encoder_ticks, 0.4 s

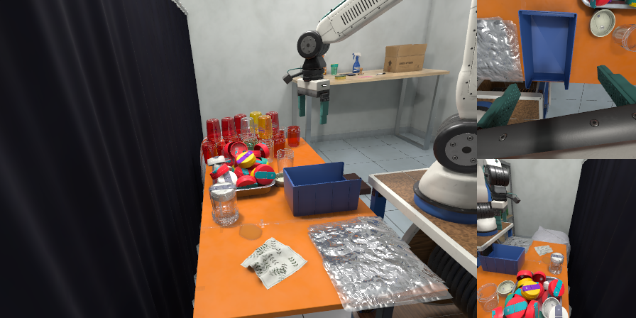R joints 42 -3 124 -1 60 -58, 536 -305 328, -1 -1 -100, 27 -96 0, 110. Camera 833 556 564, -4 -92 -39, -99 8 -8
2527,2009,3455,2041,2729,1392,110

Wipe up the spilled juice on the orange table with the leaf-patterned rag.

2383,2036,3501,2043,2655,1437,110
